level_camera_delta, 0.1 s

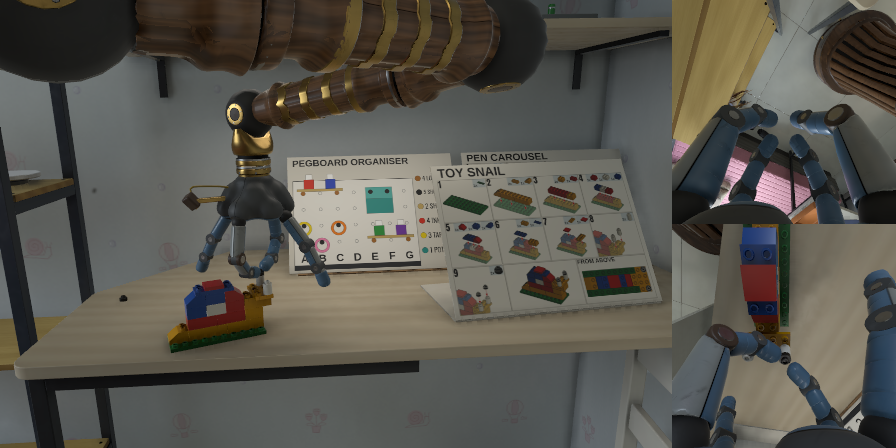R -143 282 830, 0 100 0, 36 0 93, 17, tips 0 -18 162, 125 0 173, 0 19 162, -124 0 173. L -800 79 756, 0 100 0, 99 0 -17, 30, tips 0 25 178, 25 0 178, 0 -25 178, -25 0 178. Camera 374, 0 23 97, 100 2 0

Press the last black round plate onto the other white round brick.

R500500500500500500511t500494501i514500490m500506501r484500489 L500500500500500500501i500500500m500500500r500500500
